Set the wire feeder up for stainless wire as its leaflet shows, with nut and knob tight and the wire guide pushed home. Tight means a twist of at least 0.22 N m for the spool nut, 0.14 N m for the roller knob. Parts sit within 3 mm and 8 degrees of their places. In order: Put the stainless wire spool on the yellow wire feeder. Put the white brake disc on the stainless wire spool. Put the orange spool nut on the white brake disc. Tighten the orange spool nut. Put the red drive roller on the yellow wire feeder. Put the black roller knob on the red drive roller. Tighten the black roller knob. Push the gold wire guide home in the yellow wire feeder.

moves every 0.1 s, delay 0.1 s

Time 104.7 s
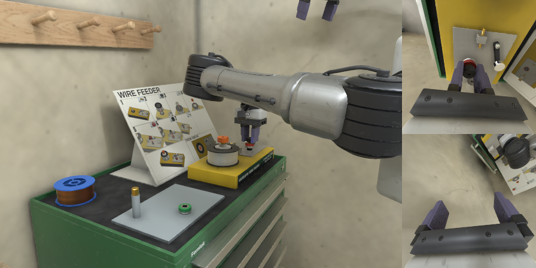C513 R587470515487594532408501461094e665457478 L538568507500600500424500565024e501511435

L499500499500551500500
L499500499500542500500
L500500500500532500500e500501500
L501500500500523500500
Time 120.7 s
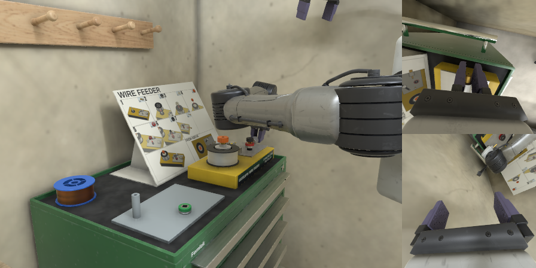C513 R587470515487594532408501461094e665457478 L548573532495597526584518449024e517530446

hold
hold
hold
hold
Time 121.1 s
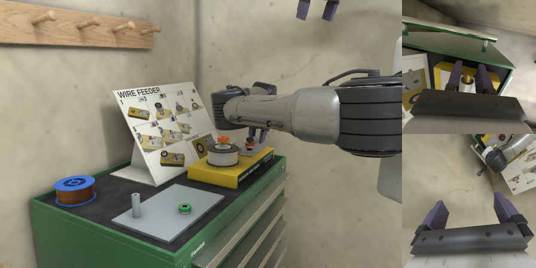C513 R587470515487594532408501461094e665457478 L548574532495597525584518449030e517530446

hold
L502489498500500500540
L503477497
L504467497
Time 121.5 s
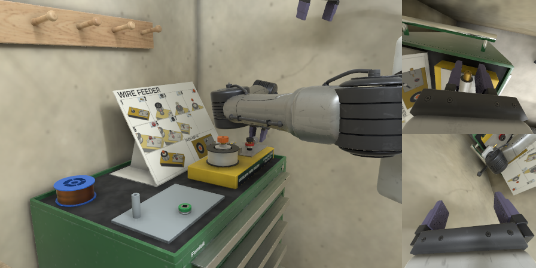C513 R587470515487594532408501461094e665457478 L549569531495597525584518449035e517528446

L505462496
L506458495
L506457496
L506464497
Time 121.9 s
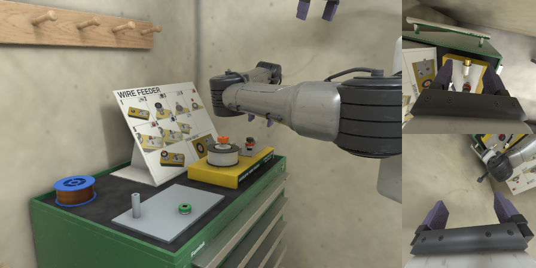C513 R587470515487594532408501461094e665457478 L551554530495597525584518449067e516521446

L505475498
L502488499
hold
L500500500
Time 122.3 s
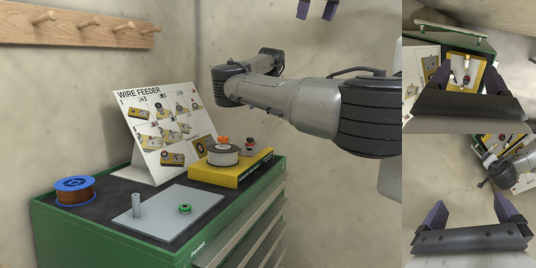C513 R587470515487594532408501461094e665457478 L553545529495597525584518449070e517515446

hold
hold
hold
hold
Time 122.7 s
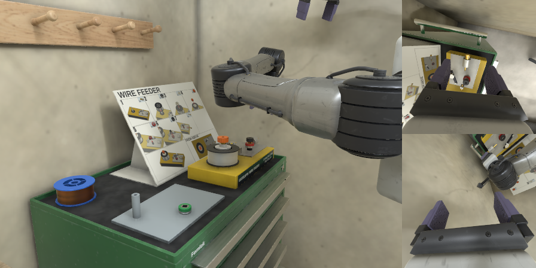C513 R587470515487594532408501461094e665457478 L553545529495597525584518449070e517515446

hold
hold
hold
hold
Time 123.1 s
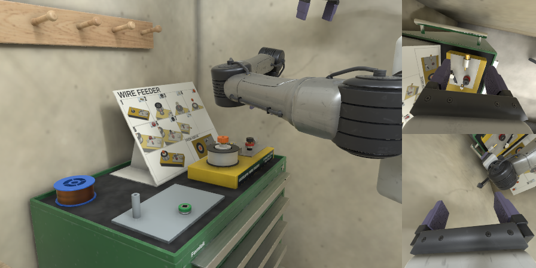C513 R587470515487594532408501461094e665457478 L553545529495597525584518449070e517515446

done
